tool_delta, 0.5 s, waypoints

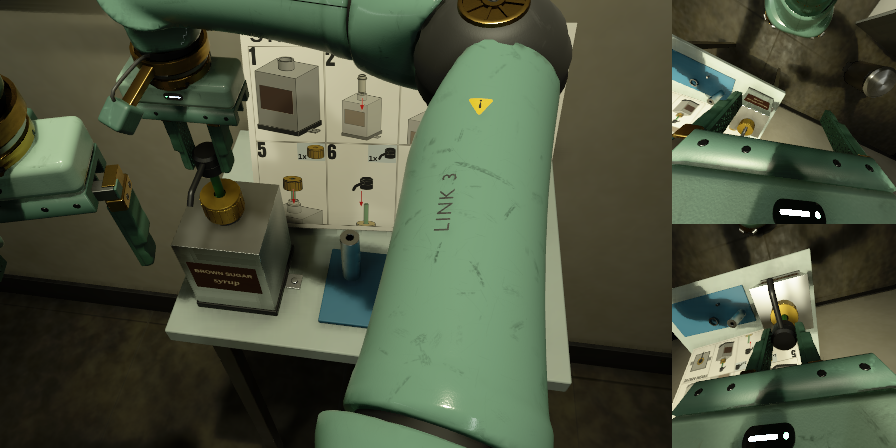R -167 446 437, 0 100 0, -99 0 17, 31. L -232 359 250, 0 100 0, -99 0 -10, 110. Camera 696, -4 79 61, 100 6 0

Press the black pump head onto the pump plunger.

R500500494500500500469 L500500500
